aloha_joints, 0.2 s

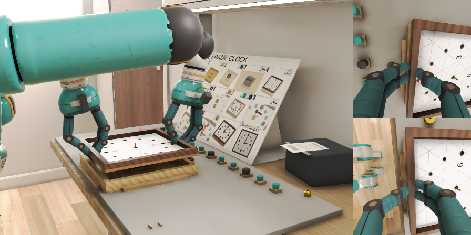R joints 118 39 -77 132 83 -89 118, 334 4 80, 19 2 -98, 98 2 19, 7, tips 0 -13 145, 12 11 148, -12 10 146. L joints 120 24 -82 54 -72 95 -124, 546 -32 78, -24 1 -97, -97 -1 24, 7, tips 0 14 146, 12 -11 146, -12 -11 146. Torso joints 378. Base. Camera 121 -825 337, 46 86 -22, 88 -47 -1
[2.095, 0.422, -1.428, 0.946, -1.256, 1.658, -2.156, 0.06, 0.000, 0.014, 0.146, 0.012, -0.011, 0.146, -0.012, -0.011, 0.146, 2.064, 0.675, -1.344, 2.303, 1.453, -1.561, 2.064, 0.05, 0.000, -0.013, 0.145, 0.012, 0.011, 0.148, -0.012, 0.010, 0.146, 0.378, 0.000, 0.000, 0.000]

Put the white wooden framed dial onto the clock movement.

[2.094, 0.420, -1.429, 0.941, -1.261, 1.653, -2.155, 0.00, 0.000, -0.006, 0.136, 0.012, -0.001, 0.143, -0.012, 0.000, 0.141, 2.062, 0.673, -1.344, 2.305, 1.456, -1.557, 2.063, 0.00, 0.000, 0.000, 0.139, 0.012, -0.007, 0.139, -0.012, -0.004, 0.139, 0.378, 0.000, 0.000, 0.000]
